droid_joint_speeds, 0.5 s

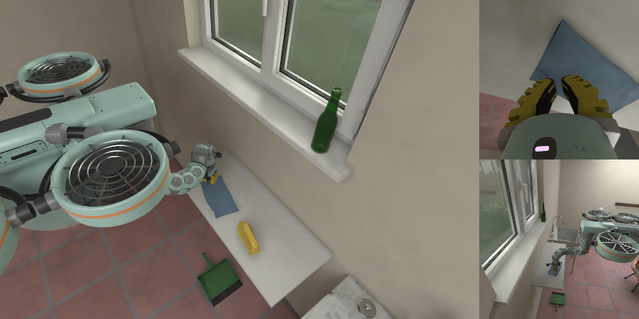R joints -20 1 29 29 61 -35 11, 522 34 921, 1 0 -100, 51 -86 0, 11. Torso joints 753. Camera 113 -753 1961, 42 56 -71, 81 -59 2

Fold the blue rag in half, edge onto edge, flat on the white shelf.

[-0.28, -0.05, -0.06, -0.06, -0.22, 0.08, 0.11, 0.47, 0.000]
